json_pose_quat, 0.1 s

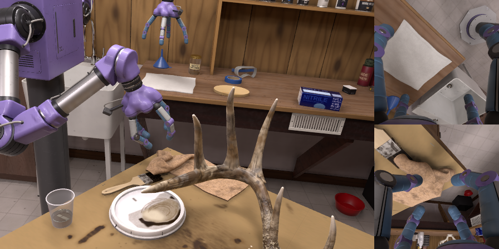R 548 -332 106, 43 12 -90, 41 86 31, 80, tips 0 -50 179, 50 0 179, 0 50 179, -50 0 179. L 444 405 298, 0 0 -100, 0 -100 0, 195, tips 0 110 179, 110 0 179, 0 -110 179, -110 0 179. Camera 698 -1289 583, -5 91 -41, 99 10 9
{"right": {"position": [0.548, -0.332, 0.106], "rotation": [0.196, 0.242, 0.943, 0.115], "gripper": 0.080, "thumb": [0.000, -0.050, 0.179], "index": [0.050, 0.000, 0.179], "middle": [0.000, 0.050, 0.179], "ring": [-0.050, 0.000, 0.179]}, "left": {"position": [0.444, 0.405, 0.298], "rotation": [0.001, -1.000, 0.000, 0.000], "gripper": 0.195, "thumb": [0.000, 0.110, 0.179], "index": [0.110, 0.000, 0.179], "middle": [0.000, -0.110, 0.179], "ring": [-0.110, 0.000, 0.179]}}

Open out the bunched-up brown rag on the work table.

{"right": {"position": [0.546, -0.315, 0.107], "rotation": [0.206, 0.305, 0.924, 0.105], "index": [0.051, 0.000, 0.179], "middle": [0.000, 0.051, 0.179]}, "left": {"rotation": [0.000, -1.000, 0.000, 0.000]}}
